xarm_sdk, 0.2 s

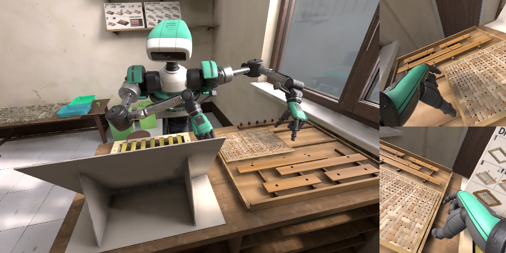R 510 152 53, -4 34 -94, 99 10 0, 51, tips 15 2 124, 15 91 125, 6 44 74, -10 40 66, -21 39 59. L 475 490 54, 3 -34 -94, -100 -10 0, 72, tips 15 12 123, 15 -106 124, 6 -43 74, -10 -40 66, -21 -39 59. Base. Camera 1102 19 476, -87 5 -49, 9 100 -4
right.set_servo_cartesian([509.9, 151.8, 52.6, -180.0, -20.1, 95.8])
right.set_gripper_position(450)
right.move_thumb(15.1, 1.7, 123.9)
right.move_index(15.2, 91.4, 125.3)
right.move_middle(6.2, 43.6, 74.1)
right.move_ring(-9.9, 40.1, 66.0)
right.move_little(-21.1, 39.3, 59.4)
left.set_servo_cartesian([475.3, 489.8, 53.9, -180.0, -20.0, -84.4])
left.set_gripper_position(634)
left.move_thumb(15.1, 12.1, 123.0)
left.move_index(15.2, -105.6, 123.5)
left.move_middle(5.9, -43.4, 74.2)
left.move_ring(-9.7, -40.3, 66.1)
left.move_little(-21.4, -39.2, 59.5)
base.move(0.0, 0.0, 0.0)

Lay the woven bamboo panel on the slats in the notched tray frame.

right.set_servo_cartesian([509.2, 152.4, 49.2, -180.0, -20.1, 95.8])
right.move_index(15.0, 91.3, 125.2)
right.move_middle(6.2, 43.6, 74.2)
right.move_ring(-10.0, 40.1, 66.1)
right.move_little(-21.6, 39.4, 59.2)
left.set_servo_cartesian([475.1, 489.1, 49.4, -180.0, -20.0, -84.4])
left.set_gripper_position(600)
left.move_thumb(15.1, 9.1, 124.0)
left.move_index(15.2, -99.6, 125.5)
left.move_middle(5.9, -43.4, 74.1)
left.move_ring(-9.7, -40.4, 65.5)
left.move_little(-21.2, -39.3, 59.5)
base.move(0.0, -0.2, 0.0)
